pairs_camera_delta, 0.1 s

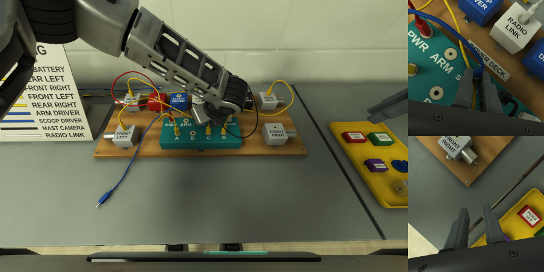R 395 -51 348, -26 44 86, 55 -67 50, 21. L -7 -61 508, -29 10 95, 86 -41 31, 11. Base. Head 0 53. Camera 450, 0 -60 -80

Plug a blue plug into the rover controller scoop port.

R: position x=+0 y=+0 z=+0 | L: position x=+0 y=-5 z=-6 rotation rx=+0.0 ry=+0.1 rz=+0.0 grip=-11 | base forward=+0 left=+0 turn_left=+0.0 | head pan=+0.0 tilt=-0.1
